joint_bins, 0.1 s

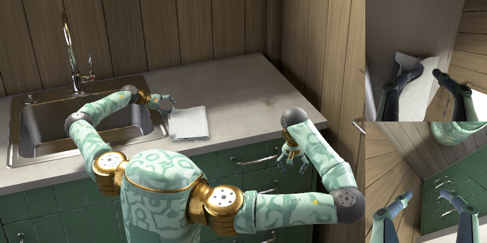R joints 109 72 -72 125 107 -107 -49, 323 -233 994, 10 3 -99, -26 96 0, 36, tips 0 -24 97, 0 23 97. L joints 104 65 -100 74 -41 39 -54, 561 300 945, 67 -55 -50, 39 -31 87, 15, tips 0 13 96, 0 -13 97. Torso joints 272. Camera -764 -604 1856, 71 47 -52, 51 -86 -7

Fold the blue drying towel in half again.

128 128 128 128 128 128 128 111 128 128 128 128 128 128 132 129 129 127 126 133 131 48 128 128 128 128 128 128 128
